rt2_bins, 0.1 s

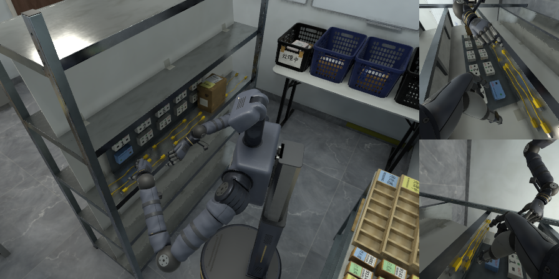R 491 -112 72, 81 13 -57, -16 99 0, 51, tips 15 2 127, 16 91 125, 6 43 75, -10 40 66, -21 39 60. L 566 98 173, 81 -11 -58, 13 99 0, 51, tips 15 -2 127, 16 -92 126, 6 -44 75, -10 -40 66, -21 -39 60. Base. Camera -26 844 1266, 21 -68 -70, -95 -30 1

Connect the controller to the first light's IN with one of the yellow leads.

0 132 128 128 128 128 115 140 128 129 128 128 126 128 128 128 128 128 128 128 128 128 128 141 128 123 128 128 142 140 128 127 128 128 130 128 128 128 128 128 128 128 128 128 128 128 128 128
